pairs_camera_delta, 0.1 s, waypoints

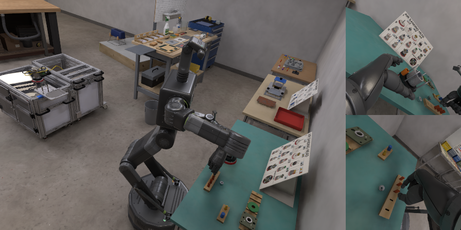R 244 324 1267, -15 81 56, -51 42 -75, 6, tips 15 32 124, 15 62 125, 7 44 75, -10 40 66, -21 39 60. L 369 163 1521, -3 64 -77, -99 -13 -7, 96, tips 15 12 123, 21 -106 124, 4 -106 125, -13 -107 122, -28 -104 102. Base. Camera 1840, 14 -81 -56

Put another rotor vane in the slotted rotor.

R: position x=+1 y=+0 z=+0 grip=+1 thumb thumb_x=+0 thumb_y=+0 thumb_z=+0 index index_x=-1 index_y=+0 index_z=+0 middle middle_x=+0 middle_y=+0 middle_z=+0 ring ring_x=+0 ring_y=+0 ring_z=-1 little little_x=+0 little_y=+0 little_z=+0 | L: position x=+0 y=+0 z=+0 | base forward=+0 left=+0 turn_left=+0.0
